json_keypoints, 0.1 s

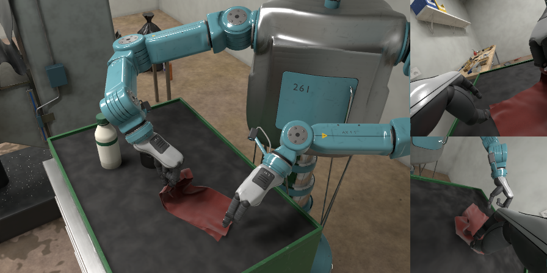R 451 -329 58, -1 0 -100, 27 96 0, 0, tips 14 37 125, 17 51 126, 6 45 63. L 523 -165 58, 15 -39 -91, -94 23 -25, 18, tips 15 -24 124, 15 -70 126, 7 -43 74. Camera 1059 -100 687, -78 -18 -61, -23 97 0
{"right": {"points": [451.7, -328.8, 178.1, 448.3, -338.2, 58.1, 453.8, -319.0, 58.1], "thumb": [13.9, 36.7, 125.1], "index": [16.6, 51.4, 125.6], "middle": [6.3, 44.7, 63.2]}, "left": {"points": [505.7, -118.4, 166.8, 505.7, -160.8, 53.0, 541.3, -169.6, 62.6], "thumb": [15.5, -23.7, 124.2], "index": [15.5, -69.7, 125.7], "middle": [6.6, -43.5, 73.7]}}

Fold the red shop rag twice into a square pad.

{"right": {"points": [451.9, -329.0, 178.2, 448.5, -338.6, 58.2, 454.1, -318.9, 58.2], "thumb": [16.0, 51.9, 120.3], "index": [18.8, 38.1, 120.7], "middle": [6.3, 44.7, 63.1]}, "left": {"points": [508.6, -119.7, 163.3, 504.8, -161.6, 49.3, 541.8, -170.7, 58.1], "thumb": [15.5, -22.7, 124.2], "index": [15.5, -71.6, 125.7], "middle": [6.6, -43.7, 73.3]}}
